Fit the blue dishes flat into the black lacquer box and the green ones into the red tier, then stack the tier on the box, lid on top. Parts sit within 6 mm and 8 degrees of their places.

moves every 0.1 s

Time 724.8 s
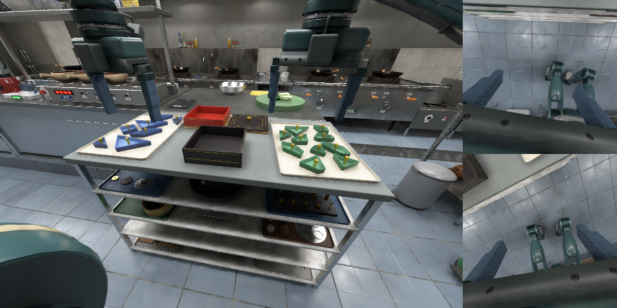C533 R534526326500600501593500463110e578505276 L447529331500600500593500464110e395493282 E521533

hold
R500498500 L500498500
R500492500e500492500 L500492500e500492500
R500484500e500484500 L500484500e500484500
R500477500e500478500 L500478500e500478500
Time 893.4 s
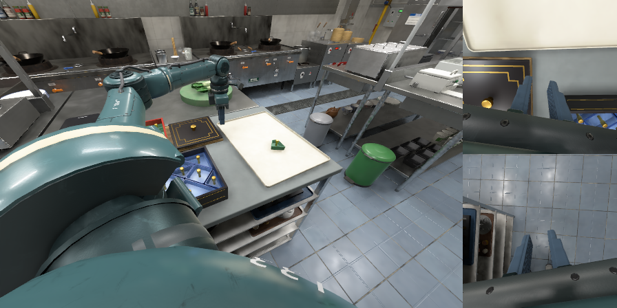C542 R620573261532591527564500423026e614525172 L489590404500600500519500402025e439538349 E550542

L566500492502487494500
L565500492502487495500e537497509
L565499493501487495500e541496508
L566499493501489496500e546498506
L564501493502490496500e546498503
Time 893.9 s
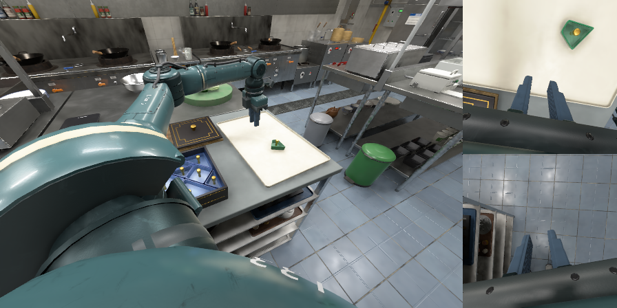C542 R620573260532591527564500423026e614525172 L527590399509600504544499410025e460537354 E550542

Re499496500 L562508493502491497500
L556514493502493497500
L536524495501496498500
L517527498
L504519501
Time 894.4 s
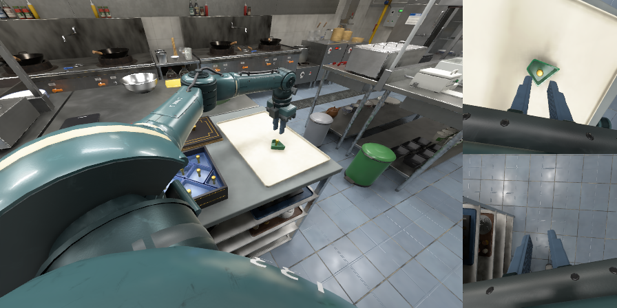C542 R620573261532591527564500423026e614524172 L550599396512599507553500415025e479540353 E550542

hold
L500500500
hold
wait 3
L499500500
hold
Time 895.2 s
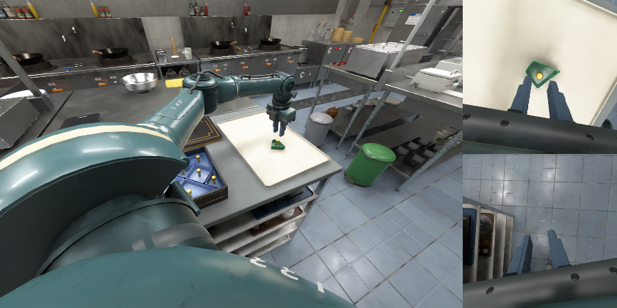C542 R620573261532591527564500423026e614524172 L551600396512599507553500415025e479541353 E550542

hold
hold
L501512501
L502523501500501501500
L502527501
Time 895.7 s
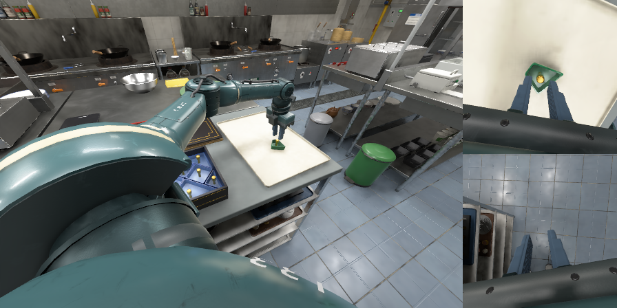C542 R620573261532591527564500423026e614524172 L551605396512599507552500415025e481543353 E550542

L502522500
L500514501
L500507500501500500475
hold
hold
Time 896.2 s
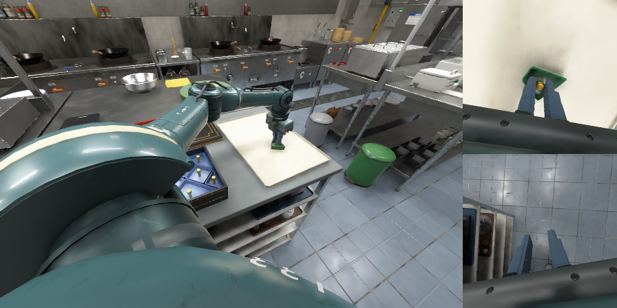C542 R620573261532591527564500423026e614524172 L551612396511599508552501415013e482546352 E550542

hold
L500497500
L500481500
L498463500
L486451498499501500500
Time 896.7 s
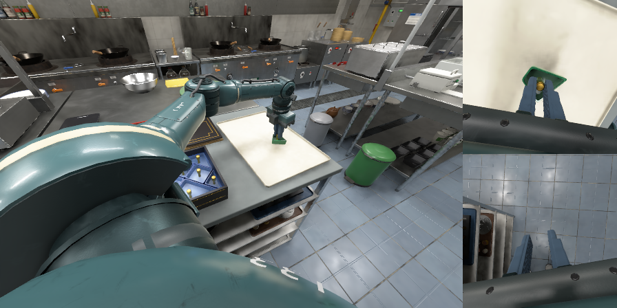C542 R620573261532591527564500423026e614524172 L551604396511599508552501415012e480543353 E550542

L471452496499503500500e465478504
L453467494500508500500e447482503
L440486492500513500500
L433497491499516500500
L433499491499518500500
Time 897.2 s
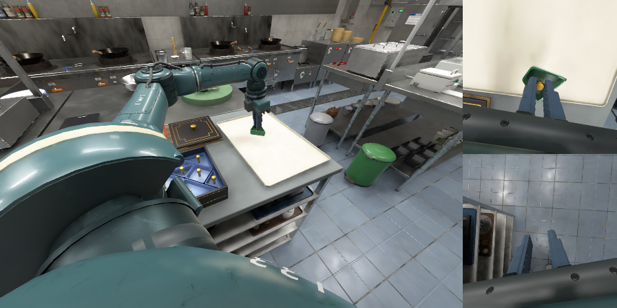C542 R620573261532591527564500423026e614524172 L523589393513599506534501406012e453536353 E550542

L432501491499521501500
L432501491500522501500
L433501492500522501500
L432501491500523501500
L432501491500524500500
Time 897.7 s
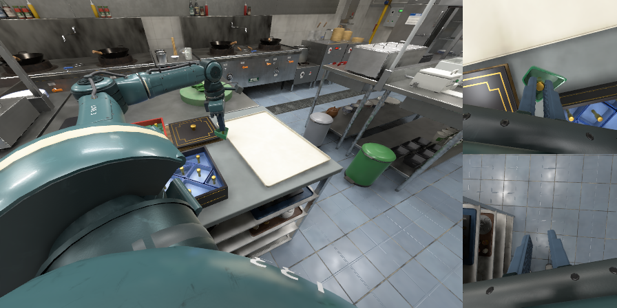C542 R620573261532591527564500423026e614524172 L487590389514599500494501400012e424539342 E550542

L434500492500524500500
L433500492500525501500
L433500492500525501500
Re500499500 L432500492500525501500e473505470
L433500492501524501500e477507471
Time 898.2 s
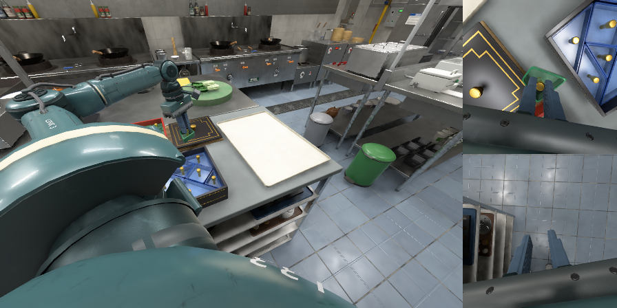C542 R620573260532591527564500423026e614524172 L452590385512599494451501413012e406540326 E550542

L434501492501523501500
L433501492500522501500
L432500492500521501500
L434500493500519501500
L433500492500517501500e491500482
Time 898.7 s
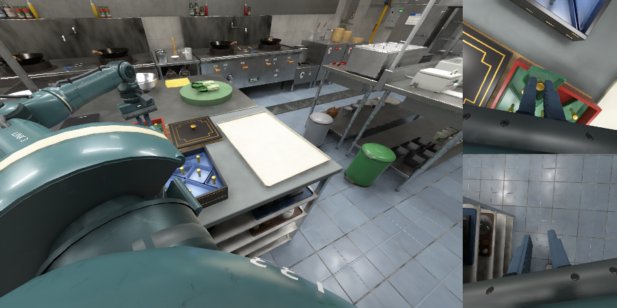C542 R620573261532591527564500423026e614524172 L417590381509599489423500436012e398541313 E550542

L437501493501515501500e494503488
L452507494501511501500e496503492
L469513496500506501500
L486511499500503501500
hold
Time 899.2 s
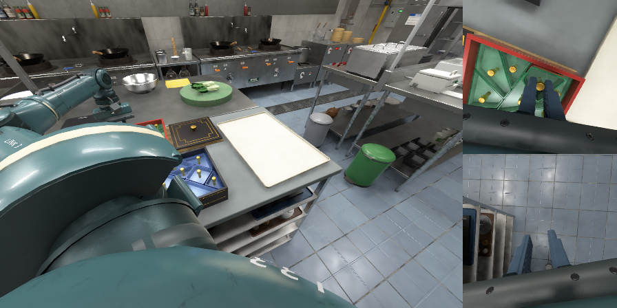C542 R620574261532591527564500423026e614525172 L399595378508599489415500447012e396543309 E550542

hold
hold
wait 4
L500502500
L499505500499501500500
L499512500
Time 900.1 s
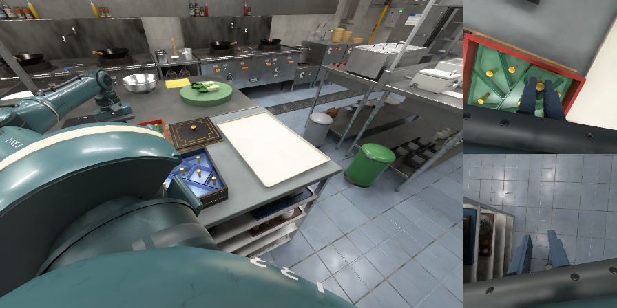C542 R620574261532591527564500423026e614525172 L398597379507599488414500448012e396543309 E550542

L500517500
L500518500
L500516500
L501515499
L501514499
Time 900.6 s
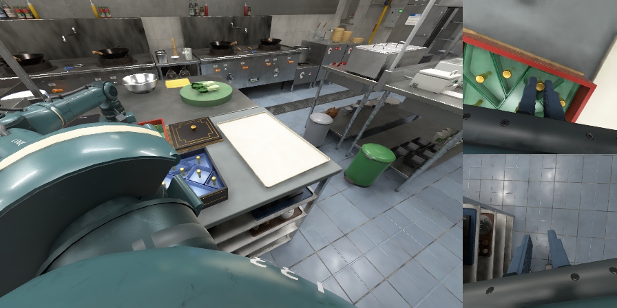C542 R620574260532591527564500423026e614525172 L398605379507599488414500448012e396544310 E550542

L500513498
L499512498
L499509498
L500506498
L501503499
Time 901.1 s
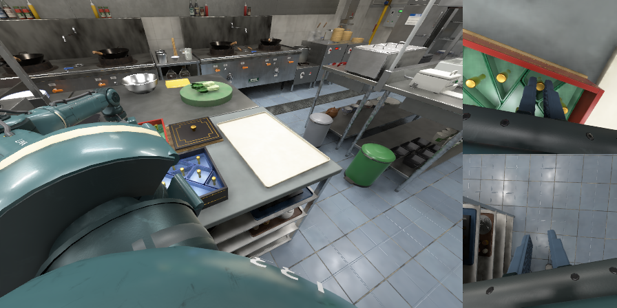C542 R620574261532591527564500423026e614525172 L398610379507599488414500448012e396545310 E550542

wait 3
L501501499
hold
L500501499499500499514
L500501499499500499513
hold
L501501499500500500500
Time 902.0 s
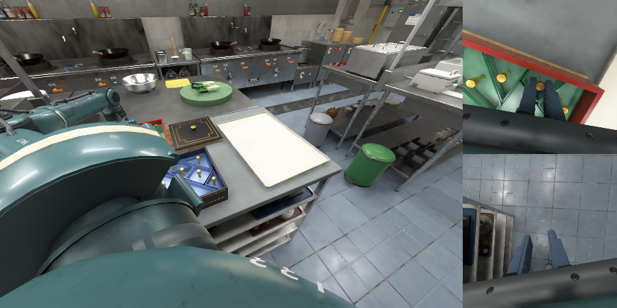C542 R620574261532591527564500423026e614525172 L398610379507599488414500448012e396545311 E550542

hold
hold
hold
hold
L500496500
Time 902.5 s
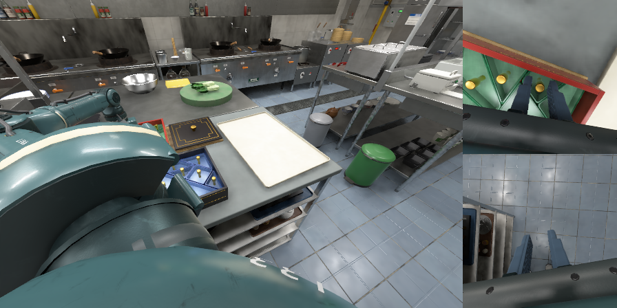C542 R620574261532591527564500423026e614525172 L398610378507599488414500448025e396545310 E550542

L499480500
L500462500
L501447499e498490498
L507442499500499500503
Re501501500 L525452495499496500500e499482497
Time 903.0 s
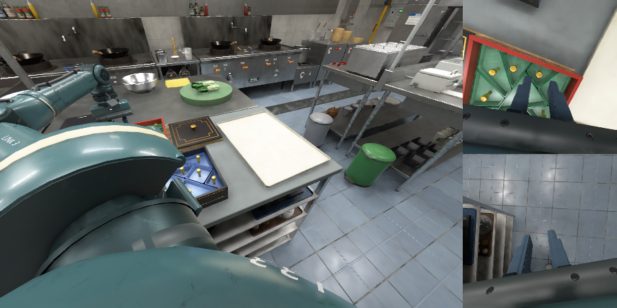C542 R620574261532591527564500423026e614524172 L399592378508599488415500448027e396540309 E550542

Re501500500 L545467490498492499500e498478495
L559483486497487498500e498487494
L564493485497484497500
L565497485497481497500
L566497485497479496500
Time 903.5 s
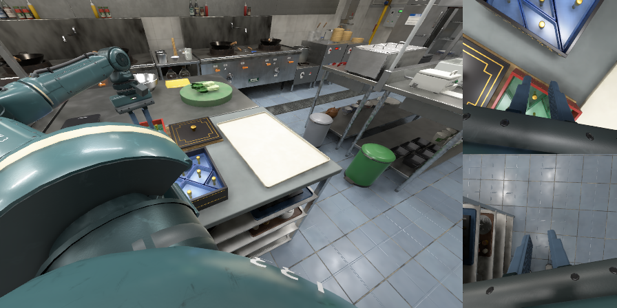C542 R620574261532591527564500423026e614525172 L428580371512598487429500429028e395536308 E550542

L566497485497478495500
L567497485497477495500
L566498485497476495500
L566497485497475495500e508504516
L566497485497475495500
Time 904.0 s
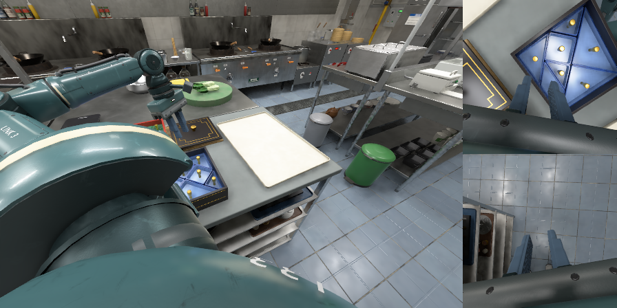C542 R620574261532591527564500423026e614525172 L461579364523597491465500407028e398536313 E550542

L566497485498475494500
L565497485499475494500
L566497484499474495500
L566497485499475495500
L564498485499476495500
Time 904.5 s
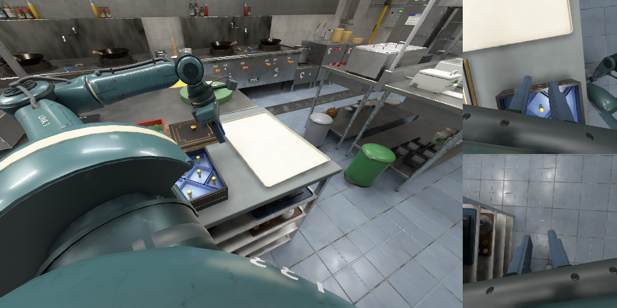C542 R620574261532591527564500423026e614525172 L495577356532595504510500400028e407536327 E550542

L564497485500477495500
L564497485501477495500
L564498485501478496500
Re500500500 L564497485501480496500e568504536
L563497486501482497500e572501529
